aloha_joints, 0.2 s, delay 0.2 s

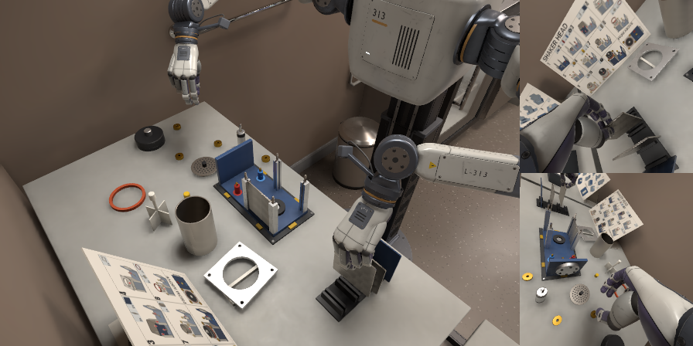R joints 9 91 -12 113 104 -52 -24, 459 -378 1098, 0 0 -100, 75 66 0, 28, tips 15 25 124, 23 69 125, 6 68 125, -10 41 66, -21 39 59. L joints 80 55 -90 119 50 -79 61, 518 226 1037, -11 18 -98, -99 6 12, 0, tips 16 -41 124, 22 -55 124, 4 -54 121, -10 -40 66, -21 -39 59. Torso joints 807. Base. Camera 907 404 1678, -46 -53 -71, -73 68 -3
[1.388, 0.955, -1.562, 2.070, 0.869, -1.379, 1.066, 0.00, 0.016, -0.041, 0.124, 0.022, -0.055, 0.124, 0.004, -0.054, 0.121, -0.010, -0.040, 0.066, -0.021, -0.039, 0.059, 0.149, 1.595, -0.210, 1.975, 1.817, -0.901, -0.420, 0.29, 0.015, 0.025, 0.124, 0.023, 0.069, 0.125, 0.006, 0.068, 0.125, -0.010, 0.041, 0.066, -0.021, 0.039, 0.059, 0.807, 0.000, 0.000, 0.000]

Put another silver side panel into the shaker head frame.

[1.485, 0.890, -1.487, 2.115, 1.018, -1.412, 0.894, 0.00, 0.017, -0.051, 0.121, 0.021, -0.049, 0.122, 0.004, -0.050, 0.119, -0.010, -0.040, 0.066, -0.021, -0.039, 0.059, 0.148, 1.595, -0.210, 1.973, 1.819, -0.900, -0.422, 0.30, 0.015, 0.025, 0.124, 0.023, 0.069, 0.125, 0.006, 0.069, 0.125, -0.010, 0.040, 0.066, -0.021, 0.039, 0.059, 0.807, 0.000, 0.000, 0.000]
